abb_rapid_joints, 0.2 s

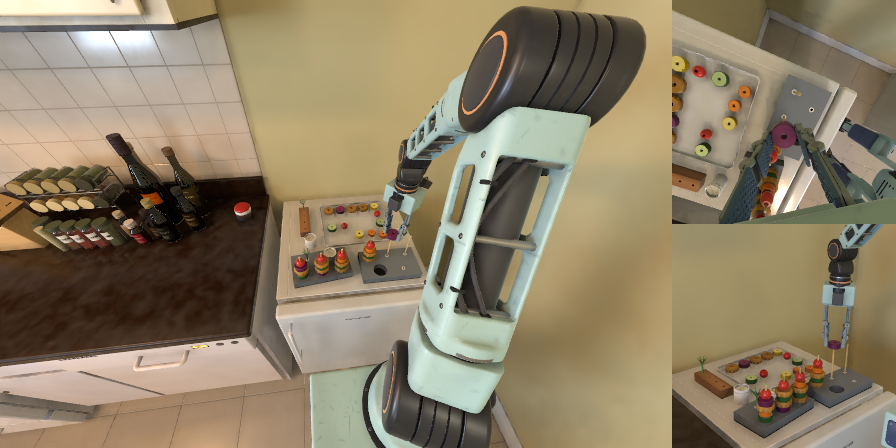R joints 24 26 10 108 -6 46 42, 477 -124 167, 0 0 -100, -80 -61 0, 39. Torso joints 430. Base. Camera 0 125 718, 69 -8 -72, -12 -99 0
MoveAbsJ [24.0,26.0,10.3,108.2,-6.3,46.2,42.4], vmax, fine, tool0;
g_MoveTo 38.8;
Set_torso [430.0];
Set_base [0.0,0.0,0.0];

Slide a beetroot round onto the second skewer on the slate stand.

MoveAbsJ [23.6,27.1,10.1,108.6,-6.6,44.7,42.7], vmax, fine, tool0;
g_MoveTo 34.3;
Set_base [-0.2,-0.3,0.0];
